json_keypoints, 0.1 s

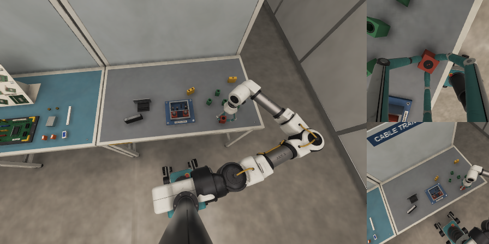R 397 -378 53, 0 0 -100, -93 36 0, 38, tips 0 -23 198, 23 11 199, -25 12 199. Base. Camera 93 -24 944, 36 -8 -93, -23 -97 -1
{"arm": {"points": [397.2, -377.9, 173.1, 424.1, -388.7, 53.0, 369.7, -367.7, 53.1], "thumb": [0.0, -22.9, 198.3], "index": [23.4, 11.3, 199.3], "middle": [-25.0, 12.4, 199.2]}, "base": [0.0, 0.0, 0.000]}

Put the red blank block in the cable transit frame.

{"arm": {"points": [397.0, -377.8, 195.9, 416.9, -385.7, 75.8, 376.4, -370.3, 75.9], "thumb": [0.0, -20.0, 198.3], "index": [13.2, 7.1, 196.8], "middle": [-14.4, 8.5, 196.7]}}
